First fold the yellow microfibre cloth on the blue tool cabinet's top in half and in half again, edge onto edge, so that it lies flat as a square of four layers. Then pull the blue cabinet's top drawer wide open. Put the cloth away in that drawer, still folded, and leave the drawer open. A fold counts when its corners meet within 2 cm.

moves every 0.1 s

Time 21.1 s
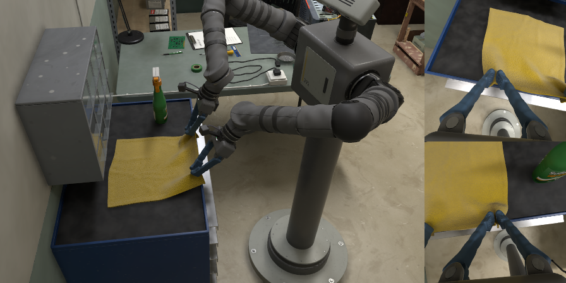C543 R479739523461592495488500599004e504647603 L485740475441580488482501598004e582654434

R516477501502500488500 L517468498504502481500e512481503
R515475501502500488500 L515468497504502480500
R513473501501500488500 L514468498503502480500
R511471502501500488500 L511468499503502479500
R509468501501500488500 L510468498503502479500
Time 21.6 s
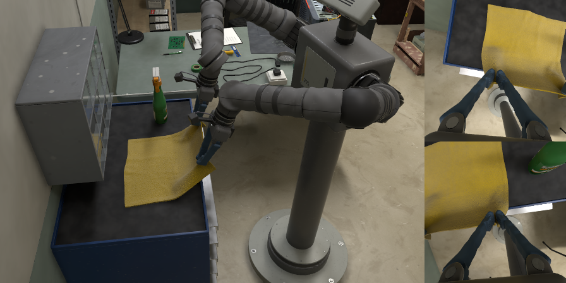C543 R485727524477597497488500599004e506644606 L491726474465594494485501599004e585646437

R509466501502500488500 L509468498504502479500
R508467501502500488500 L508470498504502480500
R506475500 L506478500503502486500
R503486500 L503487500
R501495500500500498500
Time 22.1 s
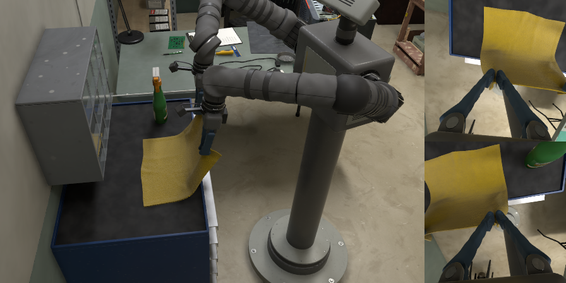C543 R487717524489599499488500599004e507640607 L494716473486599499488500599004e580641444

hold
hold
hold
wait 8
R485504493 L486504493
R470509487 L472509487499499501500
